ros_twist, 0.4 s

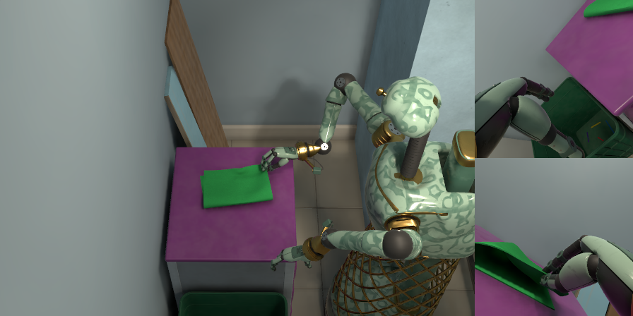R 447 -180 792, 70 29 -65, 69 -4 73, 0, tips 13 31 105, 18 43 106, 3 42 106. L 374 190 827, 0 0 -100, -100 0 0, 81, tips 13 10 103, 18 -89 104, 3 -90 105. Camera 473 1036 2456, 3 -60 -80, -100 -2 -2

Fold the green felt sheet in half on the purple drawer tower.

right_twist: {linear: {x: 0.001, y: -0.004, z: 0.016}, angular: {x: 0.70, y: 0.14, z: 0.00}}
right_gripper: {position: 0.000}
right_thumb: {thumb_x: 0.003, thumb_y: 0.031, thumb_z: -0.011}
right_index: {index_x: -0.002, index_y: -0.016, index_z: -0.008}
right_middle: {middle_x: 0.002, middle_y: -0.011, middle_z: -0.006}
left_twist: {linear: {x: 0.000, y: -0.001, z: 0.000}, angular: {x: 0.00, y: 0.00, z: 0.00}}
left_gripper: {position: 0.081}
left_thumb: {thumb_x: 0.000, thumb_y: 0.000, thumb_z: 0.000}
left_index: {index_x: 0.000, index_y: 0.000, index_z: 0.000}
left_middle: {middle_x: 0.000, middle_y: 0.000, middle_z: 0.000}
